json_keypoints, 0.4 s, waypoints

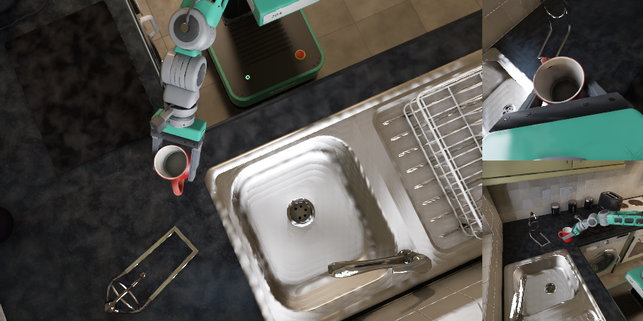R 526 -495 97, 57 -45 -69, -65 -76 -4, 77. Camera 666 -381 1018, -10 4 -99, 40 91 0
{"arm": {"points": [457.6, -441.7, 179.8, 557.2, -458.6, 98.9, 494.4, -532.3, 95.0]}}

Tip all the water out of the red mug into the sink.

{"arm": {"points": [520.6, -362.0, 185.6, 606.6, -392.0, 101.9, 565.0, -435.0, 96.2]}}
